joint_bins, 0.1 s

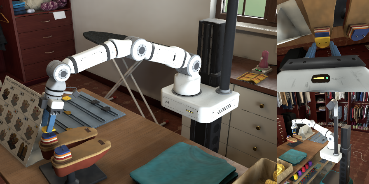R joints 1 61 36 -3 63 6, 875 -28 210, 33 -5 -94, 12 99 -1, 45. Torso joints 505. Base. Camera 1305 980 806, -61 -68 -41, -74 68 -2

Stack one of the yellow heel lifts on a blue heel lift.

128 128 129 128 127 128 81 128 128 128 128
